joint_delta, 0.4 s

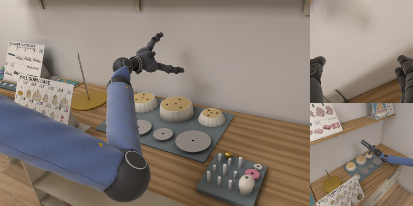R joints 31 49 -44 110 31 -51 -5, 954 -404 374, 97 -21 -11, 23 68 69, 152, tips 0 -92 177, 15 90 178, -15 90 178. Torso joints 906. Base. Camera -64 -999 788, 72 49 -49, 52 -85 -10

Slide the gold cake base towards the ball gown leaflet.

R570489433483398566514500t500500500i500500500m500500500 B500500500
